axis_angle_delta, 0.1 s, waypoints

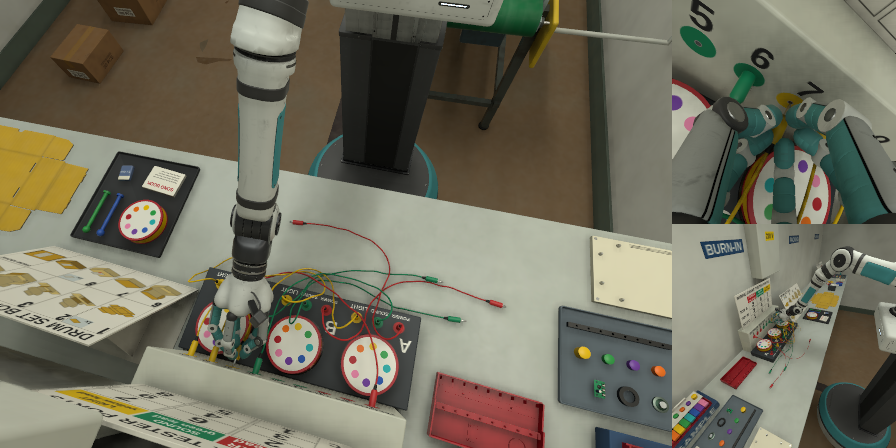R 820 -113 135, 82 -3 -58, -20 -95 -23, 17, tips 0 -16 147, 15 -5 147, 10 13 146, -10 14 147, -16 -6 147. Base. Camera 808 116 819, -37 -15 -92, -24 97 -6

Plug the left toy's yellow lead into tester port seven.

position: 0.6 0.0 0.2; rotation: 0.26 0.31 -0.92 0.6; gripper: 0.3; index: 0.0 0.0 0.0; middle: 0.0 0.0 0.0; ring: -0.2 -1.4 -0.6; little: 0.7 1.3 -0.6
base: 0.0 0.0 0.0
